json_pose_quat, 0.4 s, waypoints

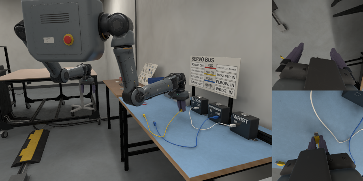R 356 -552 873, 5 -16 -99, -50 -86 11, 15. L 611 239 902, 0 0 -100, 0 -100 0, 94. Base. Camera -800 -500 1263, 95 21 -23, 21 -98 -1
{"right": {"position": [0.356, -0.552, 0.873], "rotation": [0.069, 0.963, -0.258, 0.046], "gripper": 0.015}, "left": {"position": [0.611, 0.239, 0.902], "rotation": [0.000, 1.000, 0.000, 0.000], "gripper": 0.094}, "base": [0.000, 0.000, 0.000]}

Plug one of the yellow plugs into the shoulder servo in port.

{"right": {"position": [0.347, -0.658, 0.868], "rotation": [0.012, 0.882, -0.471, 0.009], "gripper": 0.008}, "left": {"position": [0.611, 0.238, 0.902]}}
